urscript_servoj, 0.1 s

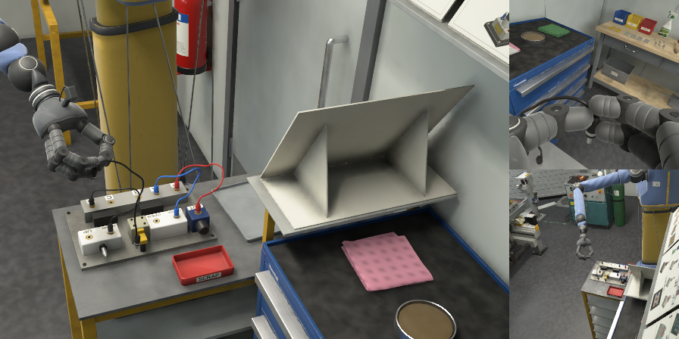R joints 56 81 -70 98 -13 -10 167, 906 -651 338, 89 12 -44, 21 -97 15, 0, tips 0 -13 159, 15 4 158, -15 12 161. Torso joints 910. Base. Camera 1937 -1088 1116, -63 52 -57, 60 80 6
servoj([0.9835, 1.4119, -1.2181, 1.7034, -0.2310, -0.1686, 2.9207])
rq_move(255)
set_thumb([0.000, -0.013, 0.159])
set_index([0.015, 0.004, 0.158])
set_middle([-0.015, 0.012, 0.161])
set_torso([0.910])
set_base([0.000, 0.000, 0.0000])

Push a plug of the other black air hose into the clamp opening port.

servoj([0.9622, 1.4126, -1.2151, 1.6622, -0.2102, -0.1294, 2.9478])
set_thumb([0.000, 0.003, 0.148])
set_index([0.015, -0.004, 0.153])
set_middle([-0.015, -0.005, 0.151])
set_base([0.000, 0.000, 0.0001])
